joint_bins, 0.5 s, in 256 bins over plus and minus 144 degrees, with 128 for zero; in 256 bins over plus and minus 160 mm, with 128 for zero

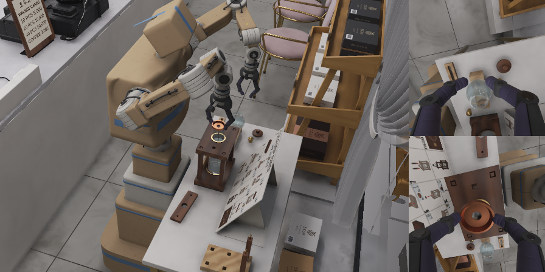R joints 133 3 -98 108 -70 37 34, 292 -56 311, 0 0 -100, -97 26 0, 46, tips 0 -32 145, 0 31 146. L joints 126 54 -125 126 -74 12 -33, 321 349 190, 0 0 -100, 98 -18 0, 26, tips 0 22 146, 0 -21 146. Torso joints 457. Base. Camera 611 -1435 1483, -20 72 -66, 95 31 5

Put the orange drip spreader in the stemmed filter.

127 124 128 125 128 127 129 63 128 128 128 128 128 128 128 128 128 128 128 128 128 54 128 128 128 128 128 128 128 128 128 128
